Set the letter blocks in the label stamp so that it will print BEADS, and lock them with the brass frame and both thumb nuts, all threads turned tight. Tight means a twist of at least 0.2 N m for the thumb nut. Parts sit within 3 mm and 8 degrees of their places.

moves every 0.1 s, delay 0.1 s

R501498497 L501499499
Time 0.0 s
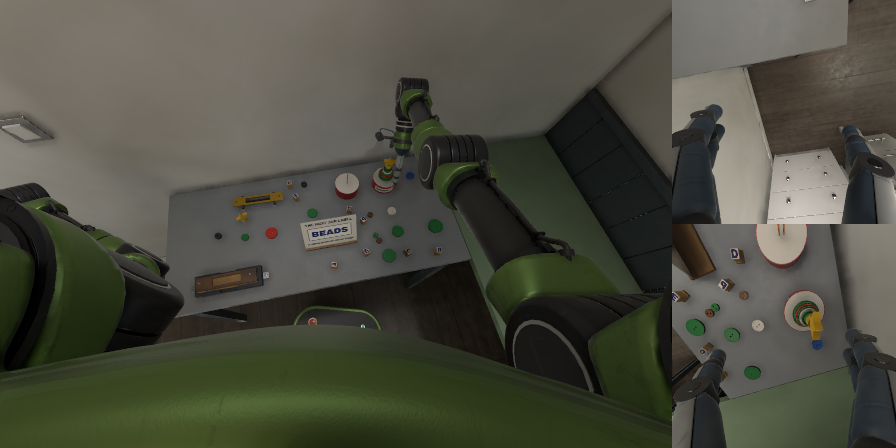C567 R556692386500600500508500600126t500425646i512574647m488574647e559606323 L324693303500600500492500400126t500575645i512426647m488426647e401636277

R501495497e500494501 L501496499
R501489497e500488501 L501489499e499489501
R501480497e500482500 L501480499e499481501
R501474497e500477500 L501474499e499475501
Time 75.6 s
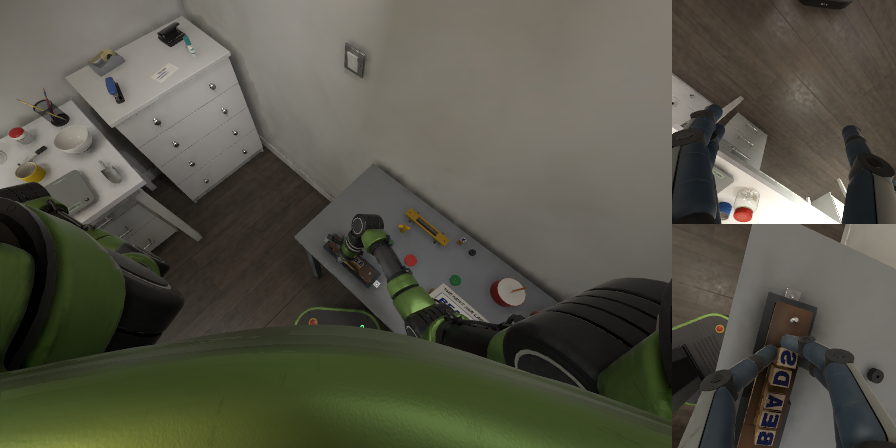C567 R510741324479593530539480590009t500485645i512505645m488516646e557654248 L324693303500600500492500400126t500575645i512426647m488426647e401636278

R504503496508500508500
R504503496507500507500t500502499i500498499m500495498
R504503496506500506500t500503499m500494498
R504503496505500505500
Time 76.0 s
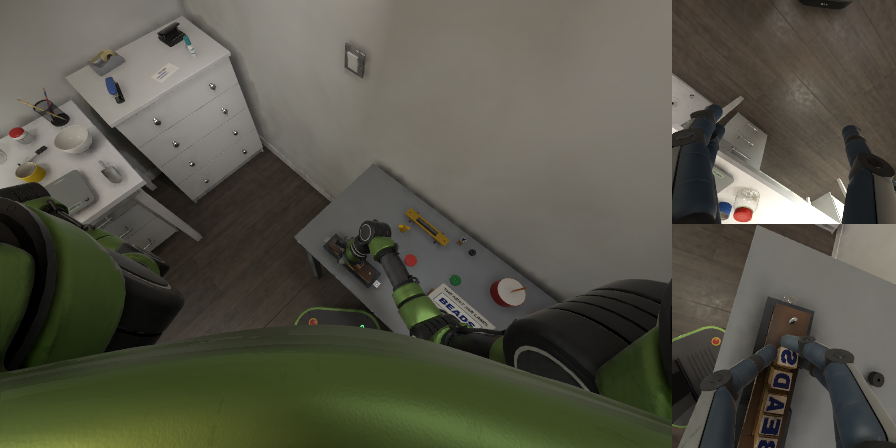C567 R511742324471588538541476588009t500485645i512505645m488516646e559655243 L324693303500600500492500400126t500575645i512426647m488426647e401636278

R503503496504501504500
hold
hold
hold
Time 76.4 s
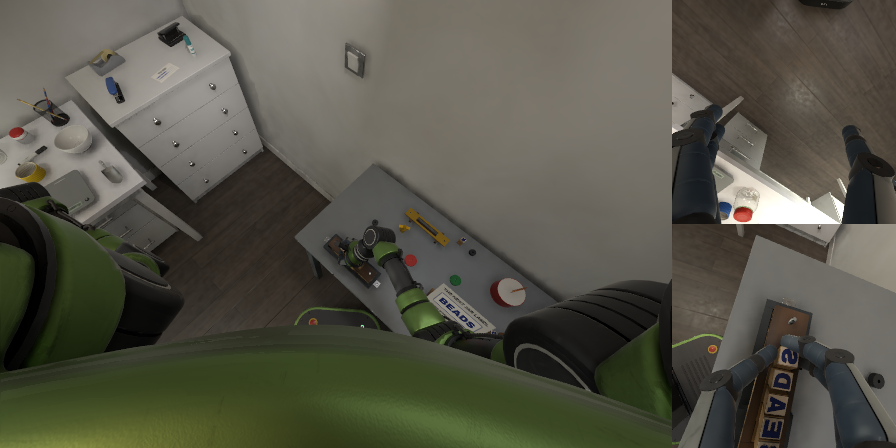C567 R511742324467584542543474586009t500485645i512505645m488516646e560655240 L324693303500600500492500400126t500575645i512426647m488426647e401636278

hold
hold
R502500499
R501499500
R500498500
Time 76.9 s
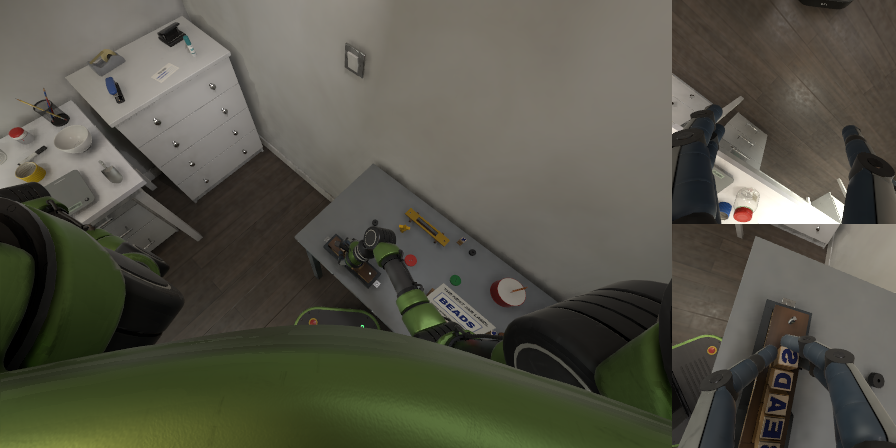C567 R511742324467584543543473586009t500485645i512505645m488516646e561655240 L324693303500600500492500400126t500575645i512426647m488426647e401636278

R500497500
hold
Rt500502500i500499500m500496499
hold
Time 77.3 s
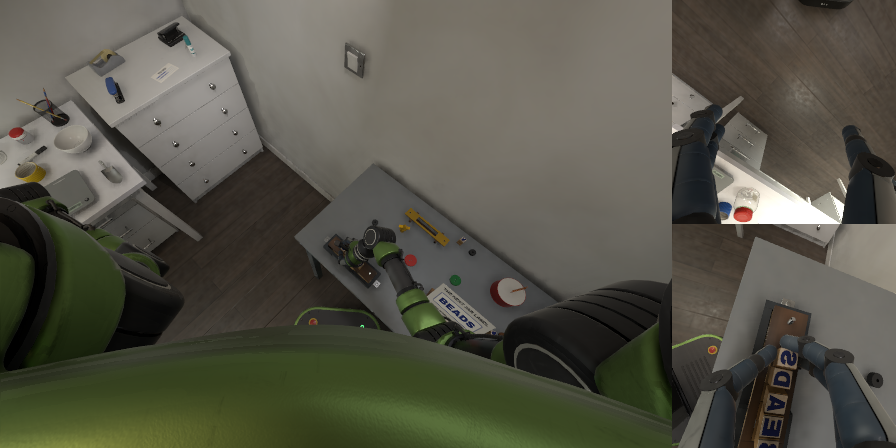C567 R511741324467584542543474586009t500484645i512504645m488516646e560655240 L324693303500600500492500400126t500575645i512426647m488426647e401636278

hold
R500499500
R499499501
hold
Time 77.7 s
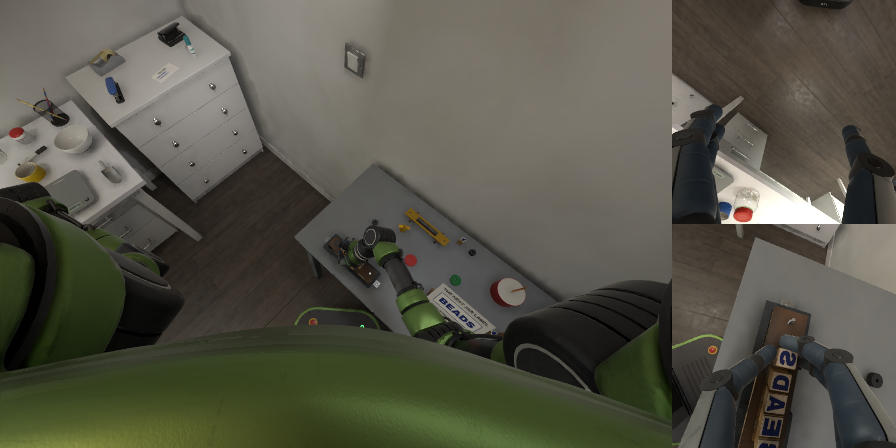C567 R511741324467584542543474586009t500484646i512504645m488516646e560655240 L324693303500600500492500400126t500575645i512426647m488426647e401636278

hold
hold
hold
hold
